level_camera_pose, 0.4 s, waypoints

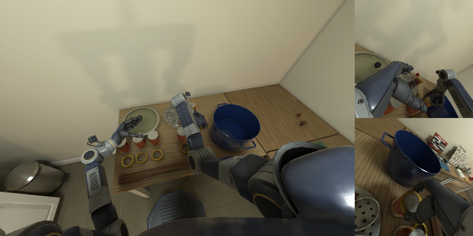R 124 629 430, 0 100 1, 97 0 -24, 63, tips 16 9 125, 24 86 125, 6 87 125, -10 43 56, -22 42 51. L -192 507 339, 96 7 26, 26 0 -96, 96, tips 15 12 123, 21 -106 124, 4 -106 125, -12 -107 122, -28 -104 102. Base. Camera 743, 0 79 61, 100 0 0
R531657357500600501597500476063t500500500i500500500m500500500r500500500l500500500 L452627335596507526526500404096t500500500i500500500m500500500r500500500l500500500 B500500500

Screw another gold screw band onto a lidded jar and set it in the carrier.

R531656357500600501597500476048t501535493i498482498m500482497 Lt500499500
